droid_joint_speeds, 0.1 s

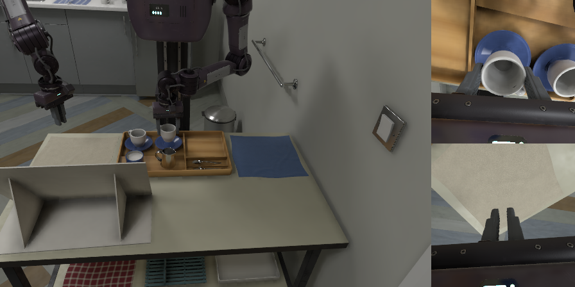R joints 90 93 -121 124 -64 -16 56, 286 -377 163, 0 0 -100, 87 -49 0, 11. L joints -14 12 -46 111 -38 -93 -87, 215 -13 78, 0 0 -100, 14 -99 0, 61. Torso joints 900. Base. Camera 1239 42 758, -81 11 -58, 8 99 7

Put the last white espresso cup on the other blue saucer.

[0.00, 0.00, 0.00, 0.00, 0.00, 0.00, 0.01, 0.90, 0.01, 0.02, -0.02, -0.02, 0.00, 0.03, 0.02, 0.49, 0.000, 0.000, 0.000, 0.00]
